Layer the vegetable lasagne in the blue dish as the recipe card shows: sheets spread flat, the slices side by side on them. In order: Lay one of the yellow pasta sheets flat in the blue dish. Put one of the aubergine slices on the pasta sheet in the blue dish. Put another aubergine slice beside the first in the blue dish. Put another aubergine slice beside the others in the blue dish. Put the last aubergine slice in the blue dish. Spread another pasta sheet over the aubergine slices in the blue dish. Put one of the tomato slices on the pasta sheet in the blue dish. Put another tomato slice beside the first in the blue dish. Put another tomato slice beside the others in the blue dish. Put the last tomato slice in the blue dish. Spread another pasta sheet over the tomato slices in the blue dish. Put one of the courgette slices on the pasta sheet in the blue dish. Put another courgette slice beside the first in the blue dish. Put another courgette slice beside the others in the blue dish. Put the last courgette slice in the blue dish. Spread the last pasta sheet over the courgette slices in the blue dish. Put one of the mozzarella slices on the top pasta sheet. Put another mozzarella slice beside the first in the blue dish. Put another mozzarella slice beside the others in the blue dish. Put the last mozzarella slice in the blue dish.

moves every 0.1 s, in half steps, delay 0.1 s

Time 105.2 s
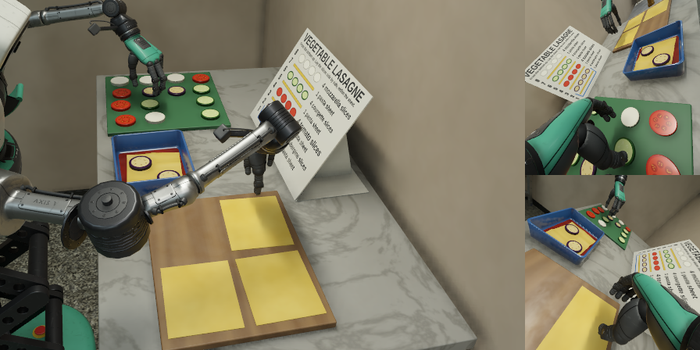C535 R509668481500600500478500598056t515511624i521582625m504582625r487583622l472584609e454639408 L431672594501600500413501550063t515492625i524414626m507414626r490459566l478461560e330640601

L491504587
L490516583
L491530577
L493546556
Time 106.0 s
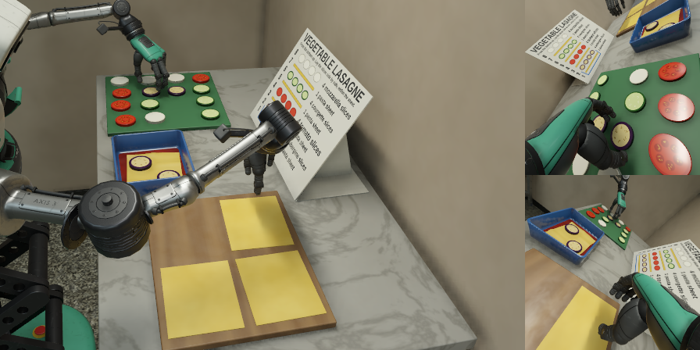C535 R509668481500600500478500598056t515511624i521582625m504582625r487583622l472584609e454639408 L428683620501600499414501551063t515492625i524414626m507414626r490459566l478461560e333640602

hold
hold
hold
L501498502t500504500i500496500m500497500
L506500500500502500500
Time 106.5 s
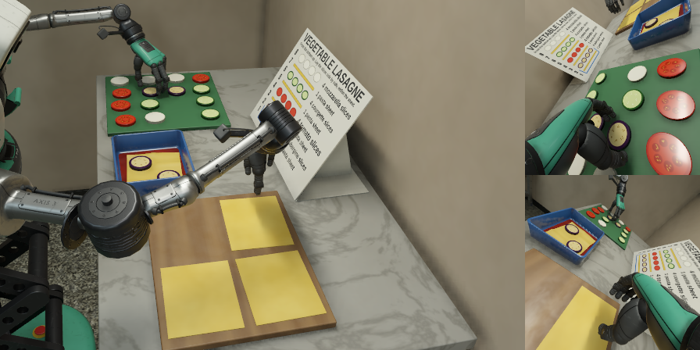C535 R509668481500600500478500598056t515511624i521582625m504582625r487583622l472584609e454639408 L429685620501600500414501551063t515492625i524414626m507414626r490459566l478461560e333641602

L504504499
L503508497
L502508499
L502508499
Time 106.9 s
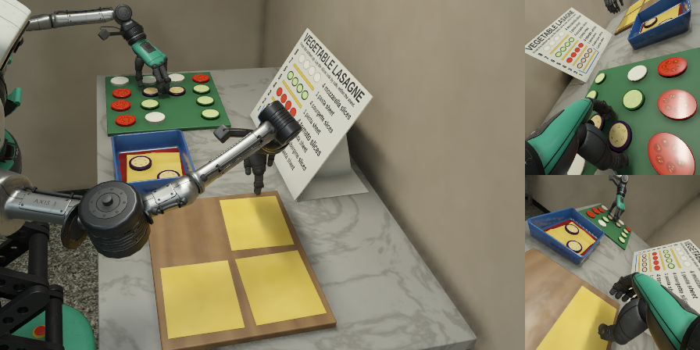C535 R509668481500600500478500598056t515511624i521582625m504582625r487583622l472584609e454639408 L429686620501600500414501552070t515496625i524410626m507411626r490459566l478461560e334641602

L500506500
L500506500
L499504498
L499504498
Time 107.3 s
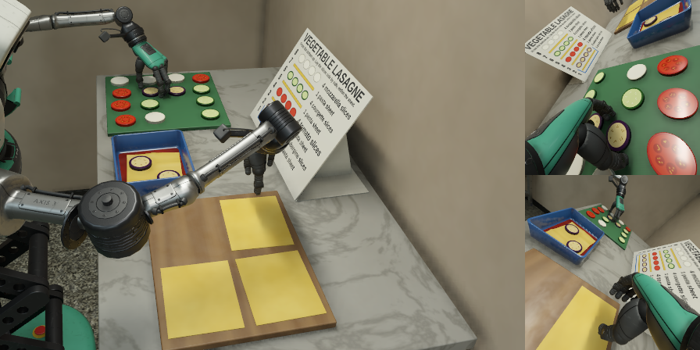C535 R509668481500600500478500598056t515511624i521582625m504582625r487583622l472584609e454639408 L430688620501600500414501552070t515496625i524410626m507411626r490459566l478461560e334641602

hold
L500500500i500498500
Lt500495500i500500499m500502500r500500499l501500499
Lt500491500i500502500m500504499r500500497l501500497
Li500503500
Lt500493500i500504500r500500497l501500497
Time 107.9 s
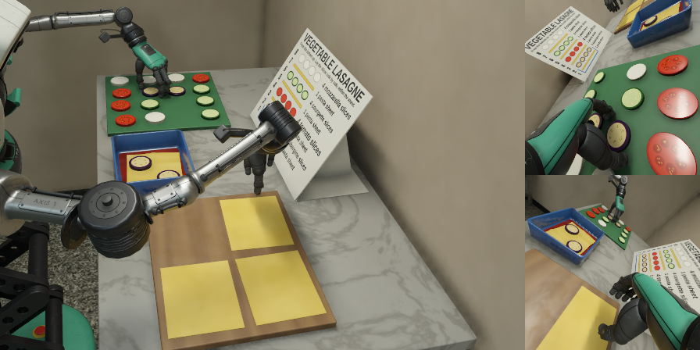C535 R509668481500600500478500598056t515511624i521582625m504582625r487583622l472584609e454639408 L430688620501600500414501552066t515493625i524411625m507413625r490459564l479461558e334641602

L500500500i500504500r500500497l500500498
Lt500507500i500498500m500496501r500500502l500500502
Lt500499500i500502500m500504501r500500505l500500504
Lt500497500i500504500
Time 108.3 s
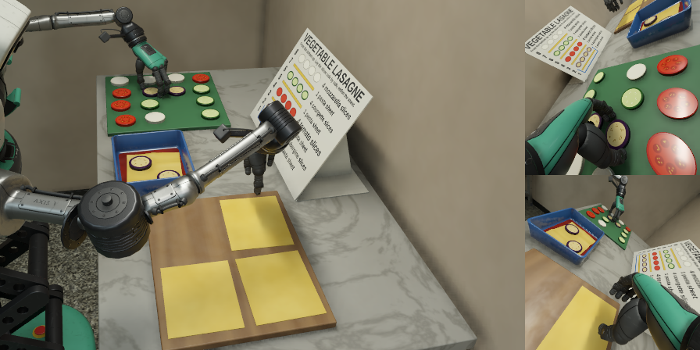C535 R509668481500600500478500598056t515511624i521582625m504582625r487583622l472584609e454639408 L430688620501600500414501552062t515490625i524413626m506413625r490460563l479461557e334641602

Lt500496500i500503500
Lt500496500i500504500m500505500
Lt500496500i500505500m500506500
Lm500506500
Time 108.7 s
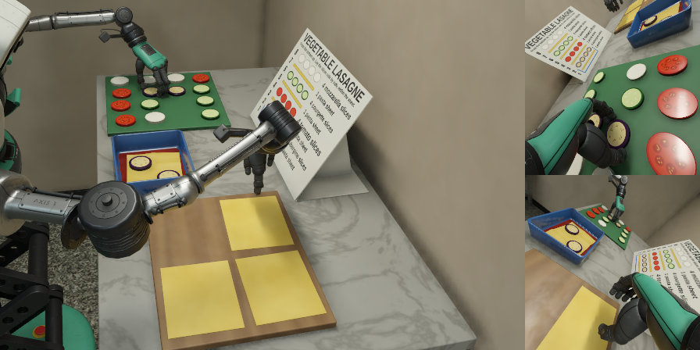C535 R509668481500600500478500598056t515511624i521582625m504582625r487583622l472584609e454639408 L429688620501600500414501552053t515487625i524418626m506420626r490460566l479461560e334641602

Lt500501500i500505500m500501500
Li500505500
Li500502500
Lt500494499m500503499r500500499l500500499
Lt501489499i499503499m500505499r500500497l500500497
Lm500505499
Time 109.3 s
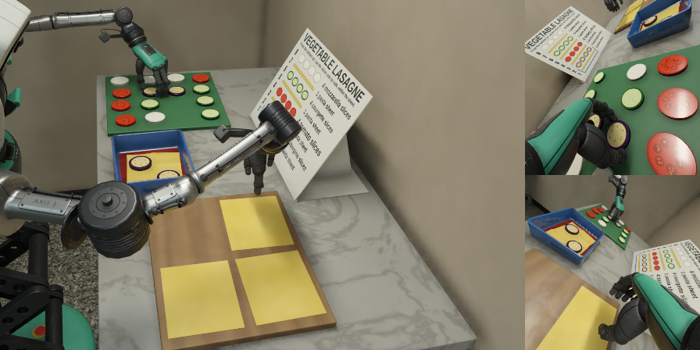C535 R509668481500600500478500598056t515511624i521582625m504582625r487583622l472584609e454639408 L430688620501600500414501552050t515488625i524423626m506423626r490459566l479461560e334641602

L497502500i500505499m500506499r500500497l501500497
Lt501491499r500500497l501500498
Ll500500498
Lr500500497l500500498
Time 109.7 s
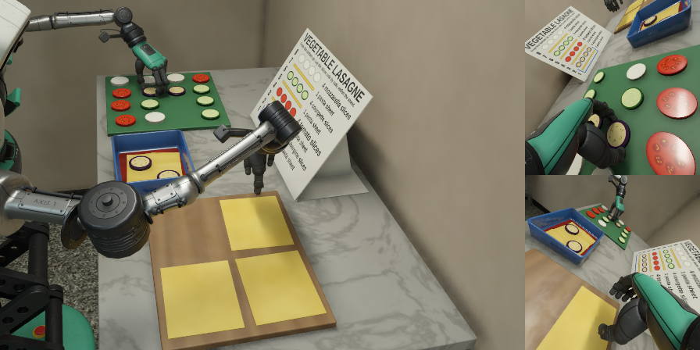C535 R509668481500600500478500598056t515511624i521582625m504582625r487583622l472584609e454639408 L429688620501600500414501552047t515486624i524424625m506424625r491460562l480461556e334641602

hold
L500500500r499500497l500499498
L502492499
L500482497500500500500
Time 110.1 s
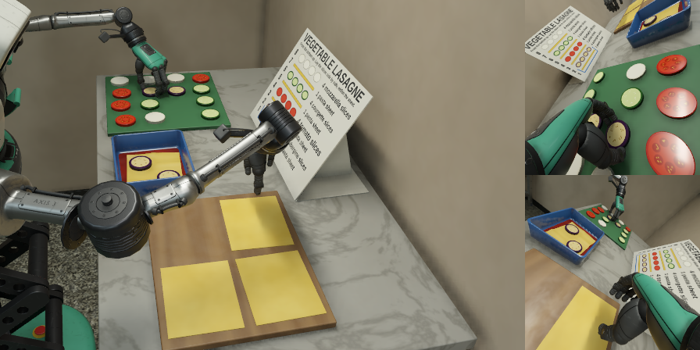C535 R509668481500600500478500598056t515511624i521582625m504582625r487583622l472584609e454639408 L429688620501600500414501552046t515486624i524424625m506424625r490460559l479460553e334641602

L500462497i499504500r500499498l500499498
L500446500
L504432489
L507422475r500498499l500499500
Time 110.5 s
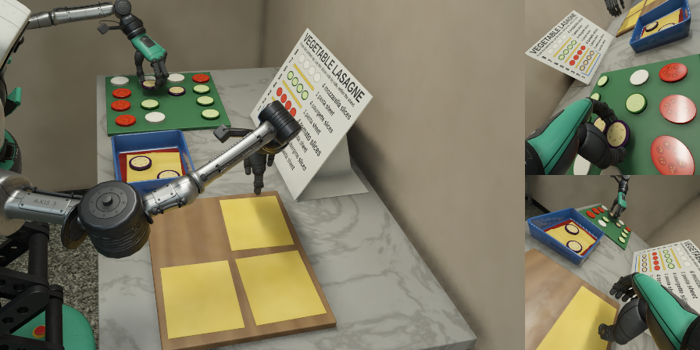C535 R509668481500600500478500598056t515511624i521582625m504582625r487583622l472584609e454639408 L429680620501600500414501552046t515486624i524424626m506424625r490459557l478459551e334640602

L513436451
L519460430500502500500
L521484412
L522494404
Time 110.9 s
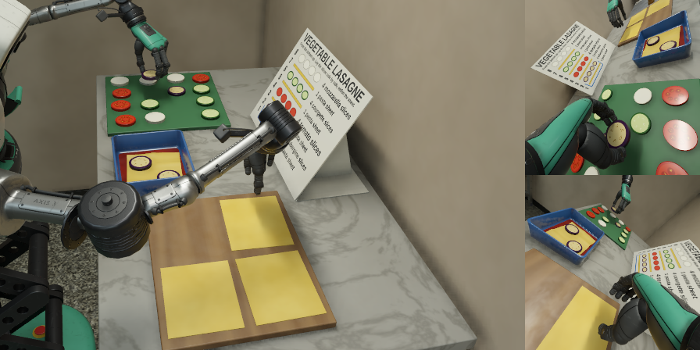C535 R509668481500600500478500598056t515511624i521582625m504582625r487583622l472584609e454639408 L433669606501600500415501552046t515486624i524424626m506424625r490457556l478458551e335639603

L522500401
L524502400498502501500
L528502401
L531504404500502500500
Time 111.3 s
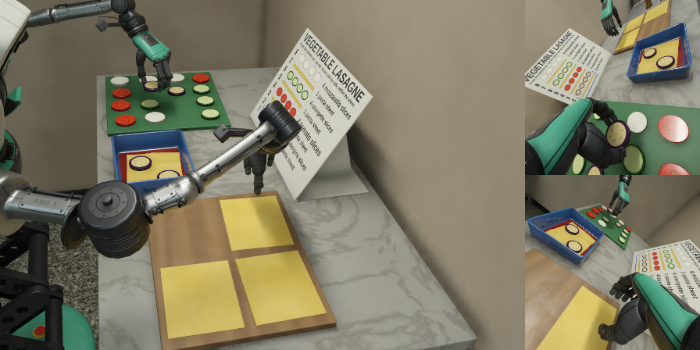C535 R509668481500600500478500598056t515511624i521582625m504582625r487583622l472584609e454639408 L438669586500600500415500553046t515486624i524424626m506424625r490457556l478458551e338639603

L530502407
L529500411499502498500
L526498411e542490503
L523498408
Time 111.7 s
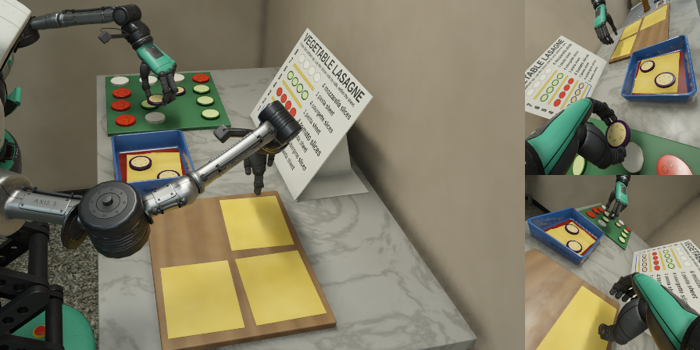C535 R509668481500600500478500598056t515511624i521582625m504582625r487583622l472584609e454639408 L443670570500600500416500554046t515486624i524424626m506424625r490457556l478458551e343639604

L521496405500502500500
L519498403
L522496407500502500500
L523498408t499491499e564488492
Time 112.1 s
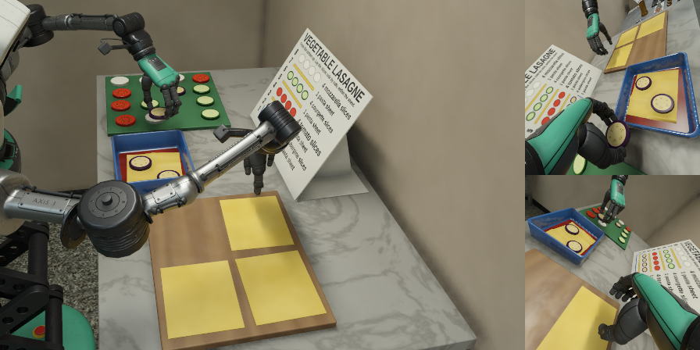C535 R509668481500600500478500598056t515511624i521582625m504582625r487583622l472584609e454639408 L448669551500600500416500555046t515486624i524424626m506425625r490457556l478458551e354637604

L525502410499502498500e566486487
L525506410e571488483
L521528421e561498484
L514556440500502500500
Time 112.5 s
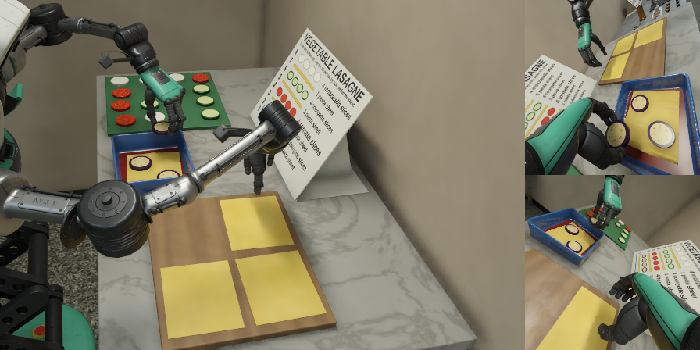C535 R509668480500600500478500598056t515511624i521582625m504582625r487583622l472584609e454639408 L453672531500600500417500556046t514486624i524424626m506424625r490457556l478458551e371635601

L508566464
L502568485
L500554497
L500540500
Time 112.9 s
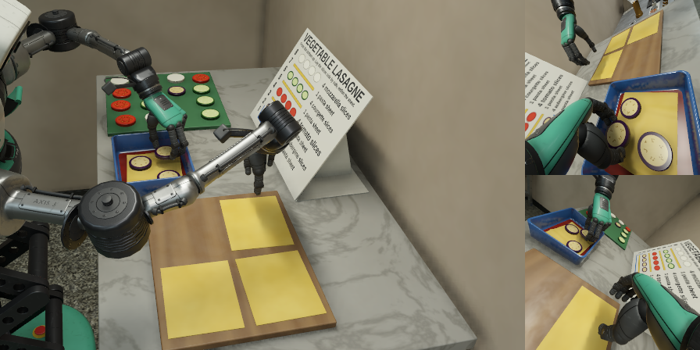C535 R509668481500600500478500598056t515511624i521582625m504582625r487583622l472584609e454639408 L455683527500600500417500556046t514486624i524424626m506424625r490457556l478458551e374638600

L500522500
Lt501492499
L500500500
hold
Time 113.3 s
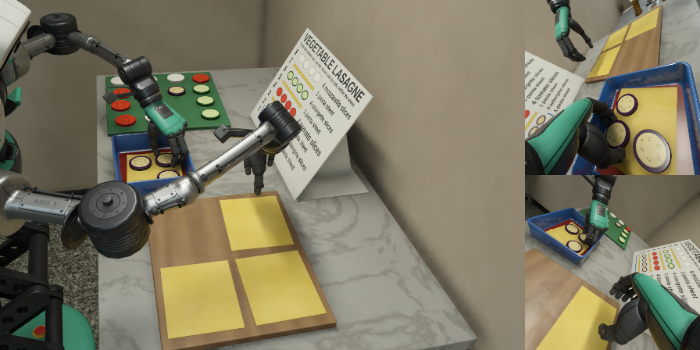C535 R509668481500600500478500598056t515511624i521582625m504582625r487583622l472584609e454639408 L455687527500600500417500556046t514486624i524424626m506424625r490457556l478458551e374640600

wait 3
L500498500
hold
hold
L500498500
L498500501
L497502505502498499500
L495506507
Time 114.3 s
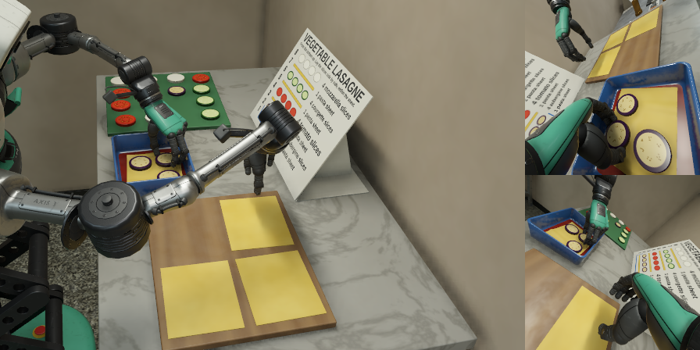C535 R509668481500600500478500598056t515511624i521582625m504582625r487583622l472584609e454639408 L455687527500600500417500556046t515486624i524424626m506424625r490457556l478458551e374640600

L497508505
L500508503
L501508502
L500496500
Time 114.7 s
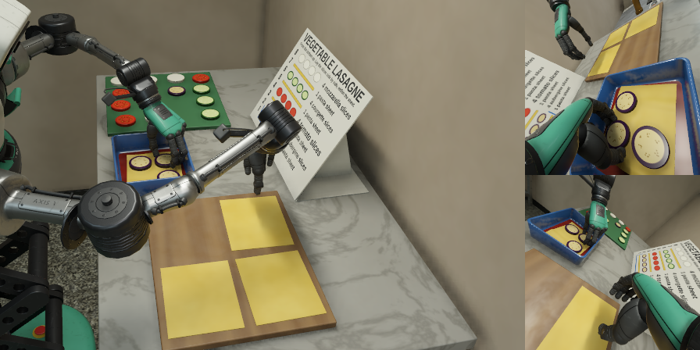C535 R509668481500600500478500598056t515511624i521582625m504582625r487583622l472584609e454639408 L454689528501600501417501556046t515486624i524424626m507425625r490457556l478458551e373641600

hold
hold
hold
L500500500
Lt502491500
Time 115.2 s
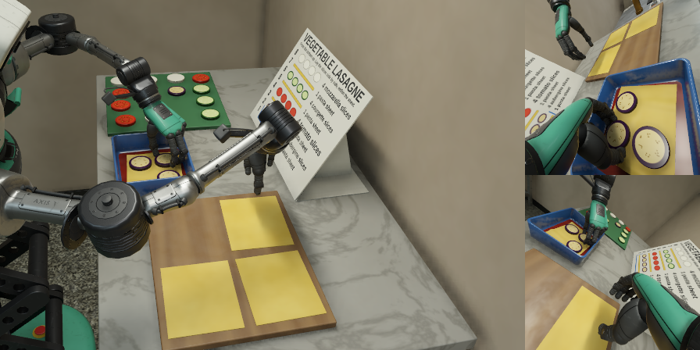C535 R509668481500600500478500598056t515511624i521582625m504582625r487583622l472584609e454639408 L454688528501600501417500556046t515486624i524424626m507425625r490457556l478458551e373641600

Lt501492500
Lt500496500i500502500m500502500
Lt499500500i500499500m500499500
L500498500t499501500m500499500
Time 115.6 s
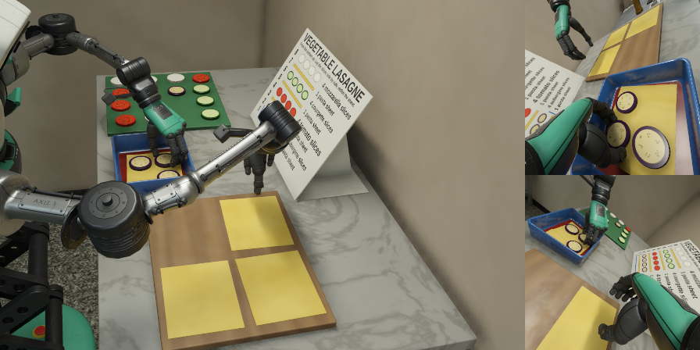C535 R509668481500600500478500598056t515511624i521582625m504582625r487583622l472584609e454639408 L454688528501600501417500556047t515486625i524424626m507424626r490457556l478458551e373641600

Lt500502500i500498500m500498500
Lt500502500i500498500m500497500
Lt500504500i500496500m500496500
Lt500506500i500492500m500489500r500500503l501502502
